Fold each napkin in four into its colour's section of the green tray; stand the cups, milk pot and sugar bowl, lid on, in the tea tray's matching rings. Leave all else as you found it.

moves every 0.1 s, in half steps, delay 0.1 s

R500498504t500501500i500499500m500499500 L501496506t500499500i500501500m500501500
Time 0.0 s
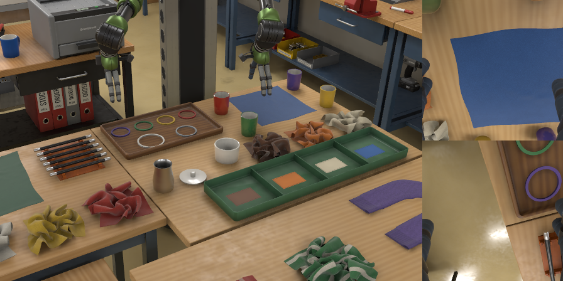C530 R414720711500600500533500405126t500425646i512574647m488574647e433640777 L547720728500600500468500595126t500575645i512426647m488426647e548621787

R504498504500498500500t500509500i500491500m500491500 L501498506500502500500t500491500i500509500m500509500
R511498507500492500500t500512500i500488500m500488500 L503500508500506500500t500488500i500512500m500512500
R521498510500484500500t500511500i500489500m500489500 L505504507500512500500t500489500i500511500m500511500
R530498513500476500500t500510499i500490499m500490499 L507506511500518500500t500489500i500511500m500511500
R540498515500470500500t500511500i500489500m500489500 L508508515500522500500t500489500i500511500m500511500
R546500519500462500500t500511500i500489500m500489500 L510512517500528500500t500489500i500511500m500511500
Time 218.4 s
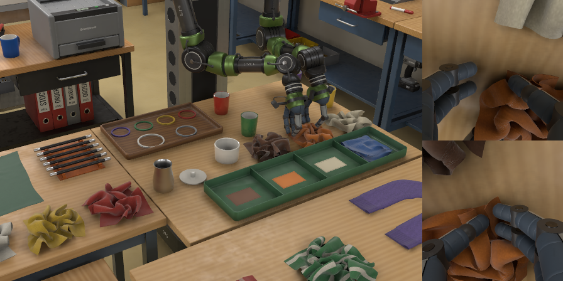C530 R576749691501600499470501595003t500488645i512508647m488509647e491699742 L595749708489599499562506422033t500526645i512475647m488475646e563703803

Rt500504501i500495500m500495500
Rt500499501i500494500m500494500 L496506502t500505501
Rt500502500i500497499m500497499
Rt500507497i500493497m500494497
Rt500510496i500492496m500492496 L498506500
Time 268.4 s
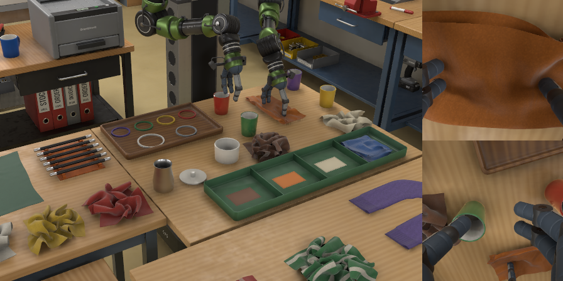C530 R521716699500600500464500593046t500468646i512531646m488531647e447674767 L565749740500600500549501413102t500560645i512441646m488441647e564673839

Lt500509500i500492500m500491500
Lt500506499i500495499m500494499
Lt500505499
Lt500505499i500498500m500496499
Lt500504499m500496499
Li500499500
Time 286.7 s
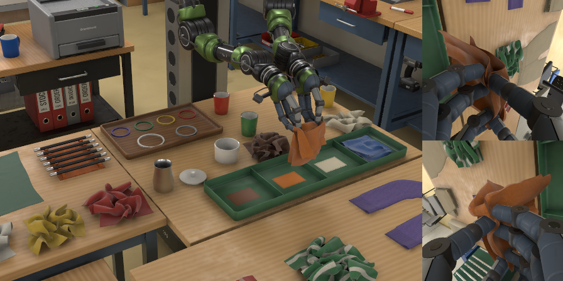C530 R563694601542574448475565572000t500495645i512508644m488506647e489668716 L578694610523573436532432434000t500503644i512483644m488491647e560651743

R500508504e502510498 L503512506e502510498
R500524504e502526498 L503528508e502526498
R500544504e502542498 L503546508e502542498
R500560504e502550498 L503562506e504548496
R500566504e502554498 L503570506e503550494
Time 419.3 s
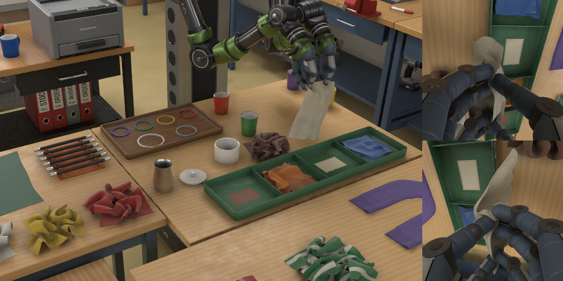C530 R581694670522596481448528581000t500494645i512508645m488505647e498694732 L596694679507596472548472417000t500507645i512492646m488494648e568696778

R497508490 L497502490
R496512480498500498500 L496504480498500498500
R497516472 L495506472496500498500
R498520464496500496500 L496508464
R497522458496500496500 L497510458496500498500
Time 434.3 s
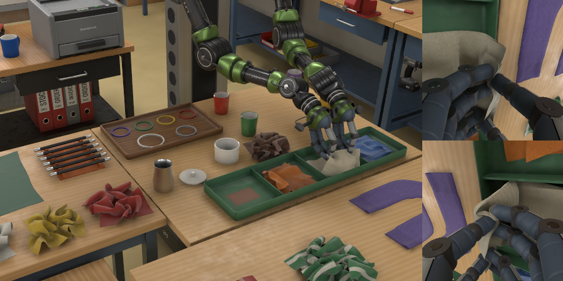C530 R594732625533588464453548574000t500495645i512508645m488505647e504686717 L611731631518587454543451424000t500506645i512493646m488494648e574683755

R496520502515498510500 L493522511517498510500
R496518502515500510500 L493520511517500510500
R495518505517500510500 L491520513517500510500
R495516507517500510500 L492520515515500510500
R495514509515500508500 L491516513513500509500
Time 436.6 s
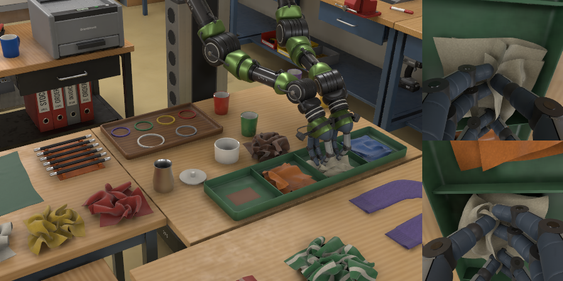C530 R591742630516598492446515583000t500495645i512508645m488505647e511679709 L605742640500599483550485414000t500506645i512493646m488494648e576677748

R490514517513500509500 L488514520513500509500
R492510515511500507500 L490510517511500507500
R493508513509500505500 L494508515509500505500
R495504509
hold
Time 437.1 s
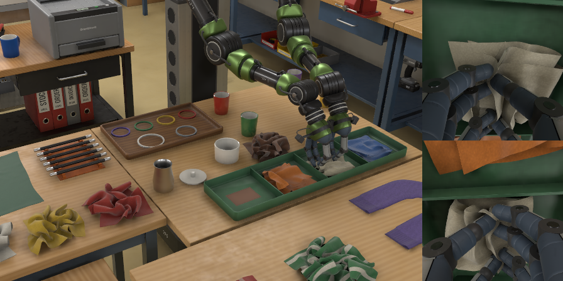C530 R589745633510599501446505584000t500495645i512508645m488505647e512677708 L603745643495600492550495414000t500506645i512493646m488494648e576676746

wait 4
L498500502
hold
hold
hold
R498492504 L498492504
R497484506502500502500 L499484506
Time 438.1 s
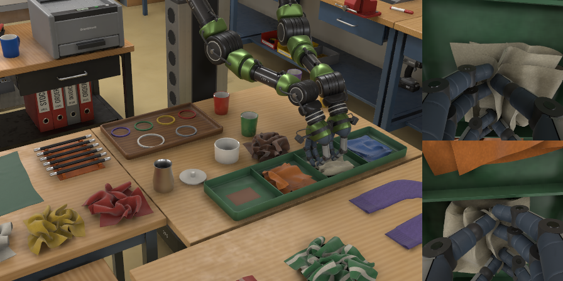C530 R589746633510599502446504584000t500495645i512508645m488505647e512677707 L603746644494600493550496414000t500506645i512493646m488494648e577675746

R495478509 L497478508502500502500
R495476511504500502500 L497476508504500502500
R495480511504500502500 L497478508504500504500
R495486511506500503500 L497486508506500503500
R495498509509500505500 L497498508509500505500
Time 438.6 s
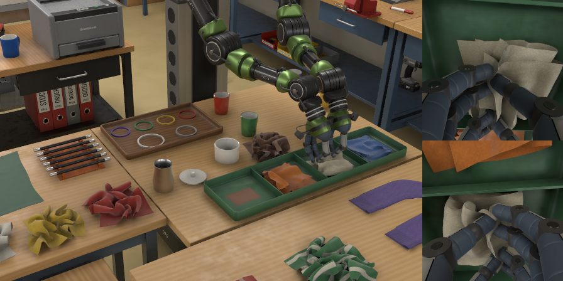C530 R588742635509600504446502584000t500495645i512508645m488505647e512678708 L602742645493600495550499414000t500506645i512493646m488494648e576676747

R495508507511500507500 L497508506511500507500
R498516502 L498514504
R500516498 L500516500
R503516494502500502500 L505516493
R505514491 L507516489
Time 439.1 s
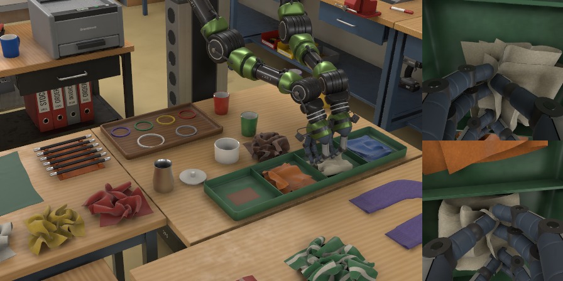C530 R588744635506599509446495584000t500495645i512508645m488505647e514675706 L602744645490599500550505414000t500506645i512493646m488494648e578673744

R507510489 L509512487
R507508489 L507508489
hold
L502500500
hold
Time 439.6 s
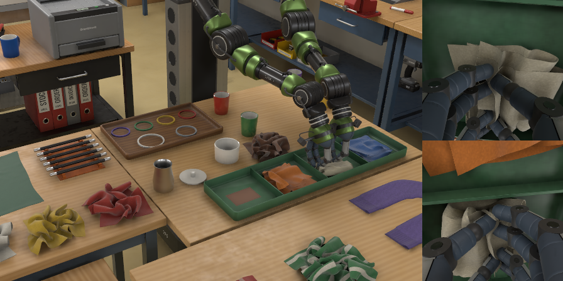C530 R589747633505599510446495584000t500495645i512508645m488505647e517670702 L603747642490599500550505414000t500506645i512493646m488494648e579668739

hold
hold
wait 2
R498500502 L498500502
R498502502 L498504502
L498506502
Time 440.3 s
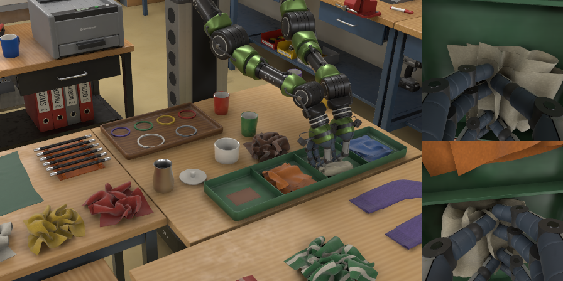C530 R589747633505599510446495584000t500495645i512508645m488505647e517670702 L604747642490599500550505414000t500506645i512493646m488494648e579668739

R498504502 L498508504
L498508504
L498510504
R498504502 L498508504
hold
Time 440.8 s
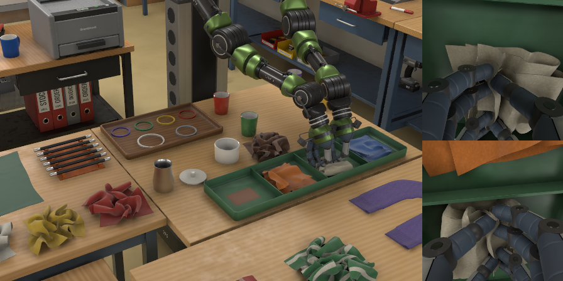C530 R589747633505599510446495584000t500495645i512508645m488505647e517669702 L604747642490600499550505414000t500506645i512493646m488494648e579666738

hold
hold
R496504504t500515492i500492497 L497506506t500484492i500511495
R495504507t500506496i500498499m500494496 L495506511t500493495i500504497m500508495
R491504511t500491500i500509501m500509499 L494506515t500509499i500492500m500492498
R490502515t500483500i500515501m500516499 L490506517t500518501i500484501m500483499
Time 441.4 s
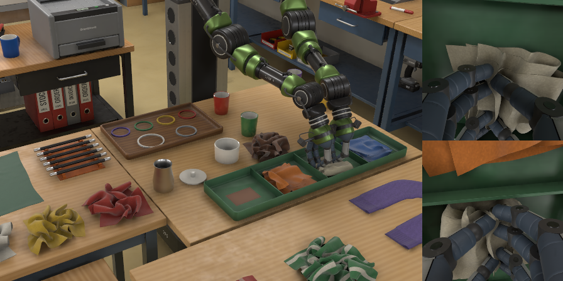C530 R589747633506599509446495584000t500495645i512508645m488505647e517670702 L604747642490600499550504414000t500506645i512492646m488494648e579667739

R490502517t500479501i500516502m500520500 L490504517t500520502i500483502m500480500
R490498517t500480501i500512501m500515500 L488502520t500519502i500482502m500485501
R492498515t500485501i500506501m500507501 L490504519t500515501i500486501m500493500
R493500511t500490500i500502500m500502500 Lt500512501i500490501
R497500506t500497500i500499500 Lt500509501
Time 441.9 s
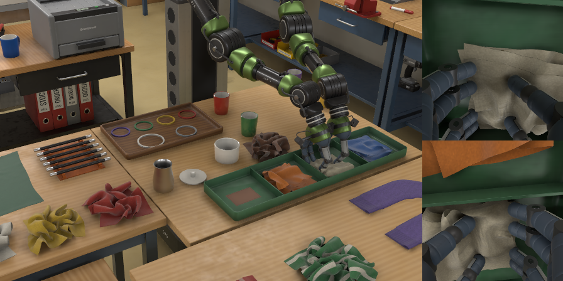C530 R587747636506599509446495584036t500471645i512525647m488524647e514674705 L602748645490600499550504414035t500526645i512473647m488476647e578672743

Rt500509499i500494499m500495499 Lt500498499i500503499m500503499
Rt500517496i500490497m500490497 Lt500488498i500511498m500508498
Rt500520494i500487496m500487496 Lt500481495i500517496m500513496
Rt500514496m500490497 Lt500483496
Rt500505500i500496500m500496500 Lt500489497i500510498m500509498
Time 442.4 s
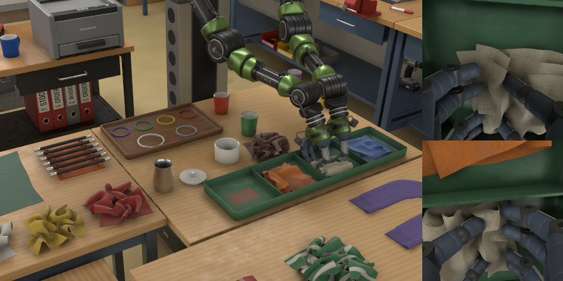C530 R587748636505599510446495584016t500483642i512517644m488517644e514675706 L602748645490600499550504414022t500520643i512478645m488482645e578672743

Ri500498501m500498501 L496498504t500493499i500507499m500506499
Rt500498502i500500501m500500501 Lt500499501i500503500m500502501
Rt500498502i500500501m500501501 Lt500502502i500500501m500499501
Rt500497502i500501501m500502501 Lt500504503i500498502m500498502
Rt500497502i500502502 Lt500505503i500498502m500498502
Rm500502501 Li500498502m500498502
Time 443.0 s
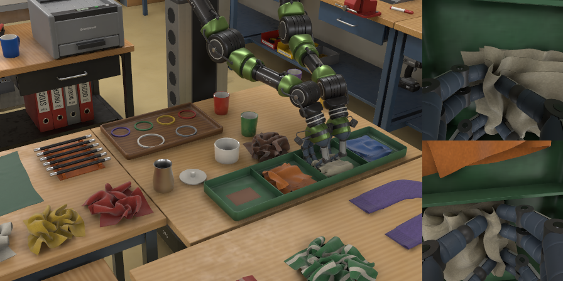C530 R587748636505599510446495584010t500486643i512513645m488513645e514675706 L602748646490600500550505414006t500511642i512487644m488489644e578673744

Rt500498501 Lt500504502
Rt500498501m500501501
Li500498501
hold
Lt500504502m500499501
hold
Ri500501500
R498492502 L498496502
R498484502 L498488502
R498472502 L498476502
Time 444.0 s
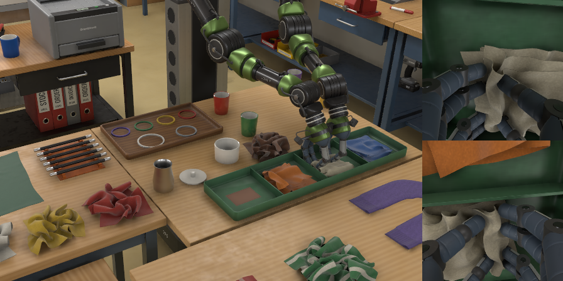C530 R587747636505599510446495584014t500483645i512515646m488515646e514675706 L601748646490600500550505414011t500514644i512485646m488486647e578673744

R498462502 L498464504m500501500
R495454507494500497500 L499454510496500496500
R487450512487500493500 L498448518489500493500t500508500i500493500m500491500
R478450521483500490500t500492501i500509501m500509501 L498448530485500490500t500509500i500491500m500490500
R471450528480500488500 L495450541483500490500
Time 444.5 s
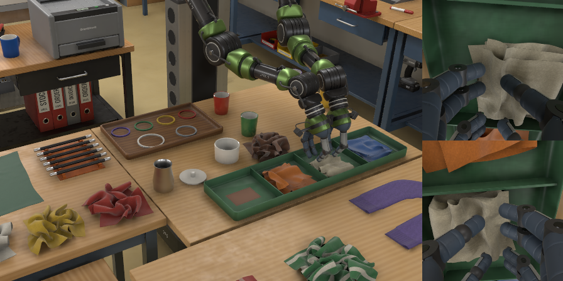C530 R586740637507600506446499584015t500483645i512515646m488515646e511678708 L602740647492600497550501414019t500519645i512482646m488483647e576676747

R466454532480500486500i500508500 L494454549480500488500m500495500
R464456534480500488500t500497500m500504500 L494456553481500490500
R464460534483500490500 L496460553485500490500
R464462534487500493500 L498460553487500493500
R466464532489500493500 L500464550489500493500
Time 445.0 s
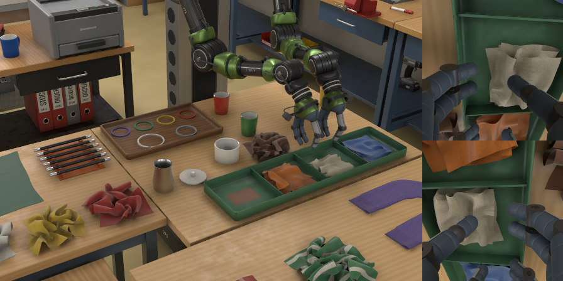C530 R580731643516598493446515583031t500475646i512524646m488524647e501689720 L601732656499599484550487414032t500525645i512476646m488476647e572688762

R466466532491500495500 L500466552491500495500
R466468532491500495500 L498468555491500495500
R464470534491500495500 L499468557491500495500
R466474534491500495500 L498472555493500495500
R469476532491498495500 L500476550493500495500
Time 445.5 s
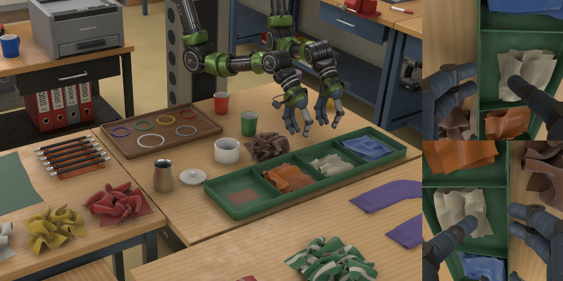C530 R573724649520597486447522582032t500475646i512524646m488524647e493694728 L601725666503597477549479416032t500525645i512476646m488476647e570694774

R475482525 L501482540
R480488518496500498500 L500488530496500496500
R487492512 L500492518
hold
R498498504
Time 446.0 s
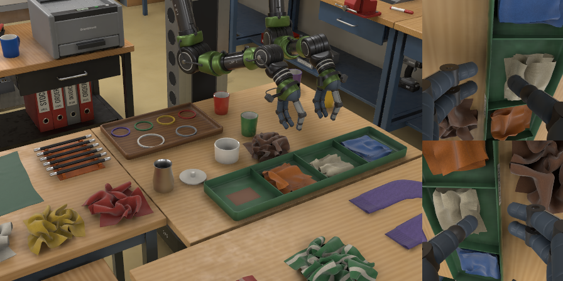C530 R569721653521596483447526581032t500475646i512524646m488524647e487697733 L601722673506597474549475416032t500525645i512476646m488476647e568697782

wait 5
R500500502
hold
hold
hold
R498498502 Lt500497501i500501501m500501501
Lt500481502i500505503m500504504
Lt500460498i500504508m500509507
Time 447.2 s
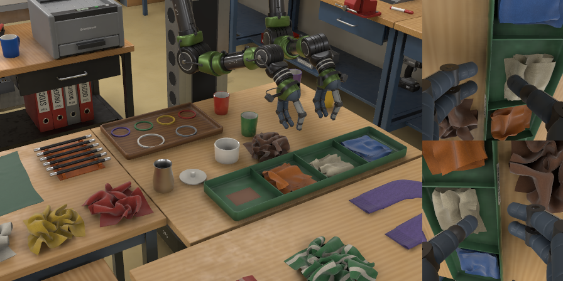C530 R569722653521596483447526581032t500475646i512524646m488524647e487697733 L601722673506597474549475416030t500524646i512476647m488476647e568697782

Lt500444487i500512508m500512507
Lt500450482i500512505
Lt500468484i500510502
Lt500478485i500508500m500508500
Lt500487491i500508499m500506499
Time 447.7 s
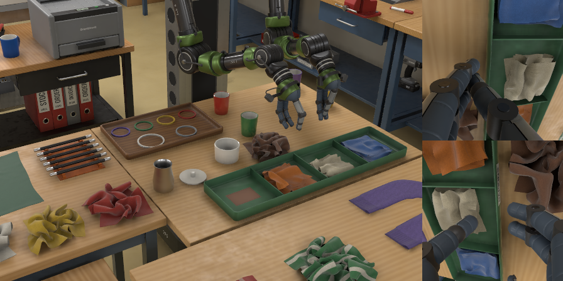C530 R569722653521596483447526581032t500475646i512524646m488524647e487697733 L601722673506596474549475416000t500478643i512476657m488477657e568697782

Lt500492494i500523489m500516491
Lt500507500i500522474m500518474
Lt500516502i500515458m500516457
Lt500520503i500509458m500508457
Li500499469
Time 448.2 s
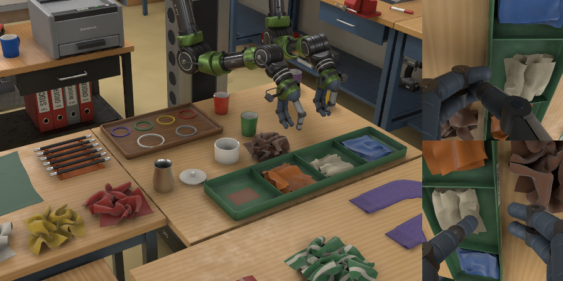C530 R569722653521596483447526581032t500475646i512524646m488524647e487697733 L601722673506597474549475416000t500479639i512492632m488490632e568697782

Lt500520509i500499482
hold
Li500501489m500503488
Rt500503501i500499501m500499501 Lt500524516
Rt500516502i500495503m500500504 Li500502490
Rt500538499i500496508m500490507 Lt500524517
